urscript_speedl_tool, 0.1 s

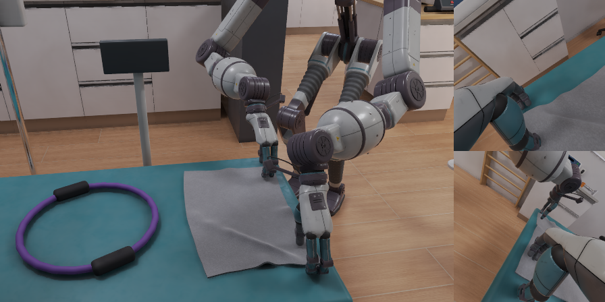R 135 666 1088, 1 100 -5, 16 -5 -99, 71, tips 22 13 153, 29 103 154, 6 104 154. L 198 667 688, -1 100 3, -17 -3 98, 70, tips 21 -12 153, 30 -102 154, 6 -103 154. Camera 688, 1 49 87, 100 -1 0

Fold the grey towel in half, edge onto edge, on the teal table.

speedl(in_tool([-0.001, 0.007, -0.015, 0.00, 0.00, 0.00]), a=5) # right
rq_move(121) # right
set_thumb([0.010, 0.030, 0.000]) # right
set_index([0.000, -0.030, 0.000]) # right
set_middle([0.000, -0.030, 0.000]) # right
speedl(in_tool([0.003, 0.013, -0.027, 0.05, -0.01, -0.01]), a=5) # left
rq_move(121) # left
set_thumb([-0.011, -0.038, -0.001]) # left
set_index([0.000, 0.030, 0.000]) # left
set_middle([0.000, 0.030, 0.000]) # left
